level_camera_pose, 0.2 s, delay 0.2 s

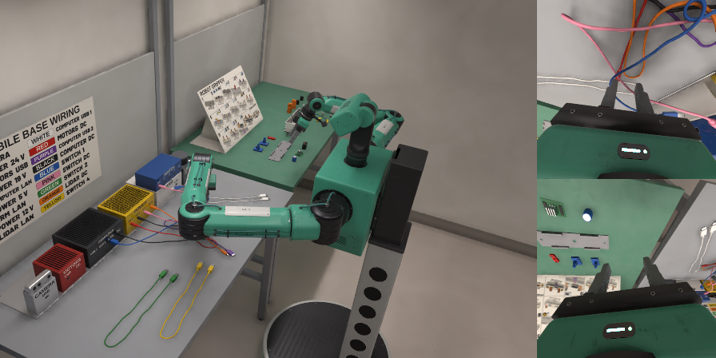R 201 1005 1980, -41 91 3, -7 0 -100, 60. L -173 1111 1589, -3 96 29, -100 0 -10, 32. Base. Camera 1178, 5 53 85, 100 -9 0
R550751745459591503493500400060 L457778647497596529400500490032 B500500500

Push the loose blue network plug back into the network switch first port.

R551751745459591503493500400060 L461779650500595530400500499033
